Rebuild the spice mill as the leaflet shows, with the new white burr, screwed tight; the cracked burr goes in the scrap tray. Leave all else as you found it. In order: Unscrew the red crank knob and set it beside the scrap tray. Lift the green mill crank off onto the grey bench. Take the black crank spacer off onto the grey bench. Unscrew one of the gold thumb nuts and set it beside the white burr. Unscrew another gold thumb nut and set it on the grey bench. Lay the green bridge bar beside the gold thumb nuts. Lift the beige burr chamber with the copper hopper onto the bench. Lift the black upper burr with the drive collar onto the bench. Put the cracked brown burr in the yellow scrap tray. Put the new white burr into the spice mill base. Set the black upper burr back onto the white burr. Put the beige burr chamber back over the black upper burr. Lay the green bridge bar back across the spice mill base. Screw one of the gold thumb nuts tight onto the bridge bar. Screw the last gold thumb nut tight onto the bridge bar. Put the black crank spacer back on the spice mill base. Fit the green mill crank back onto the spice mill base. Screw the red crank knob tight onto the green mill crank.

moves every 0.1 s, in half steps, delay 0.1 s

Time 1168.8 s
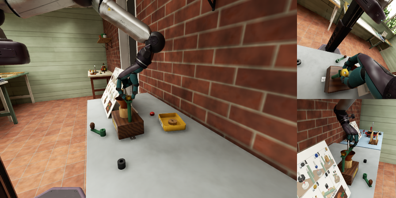C518 R476540390500600500401500511021t515527624i524563625m506563625r490543556l478542551e433440411

R498498499501528498500t501500500i500502500m500501500e494560546
Rt501498500i501504500m500504500
Rt501496500i501506500m500506500
Rt501491500i500512501m500512500r500500503l500500502
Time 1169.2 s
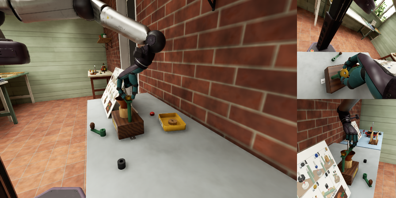C518 R476540390500600501405499532025t515524624i524564625m506565625r490543556l478542551e433450419

Rt500492500i500510501m500509500r500498506l500499503
Rt500496500r500499504
Rr500498505l501498505
Rt500501500r500499504l501499503
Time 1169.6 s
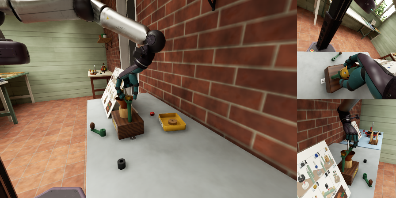C518 R476540390500600501405500532044t515517624i524575626m506575625r490542561l478541554e433451420

R498500499498496499500r500498503l500500503
R498500499498460499500r500500502l500500502
R498500499500416500500r500500502l501499502e480516550
R499498502500380500500l501499502
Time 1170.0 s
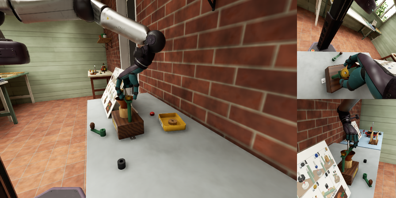C518 R476540390500600500404500527044t515517624i524576626m506576625r490540565l478540558e432451421

R499496502500364500500
R497496501498360499500
R498496499498358499500e426484611
R496496499498358499500
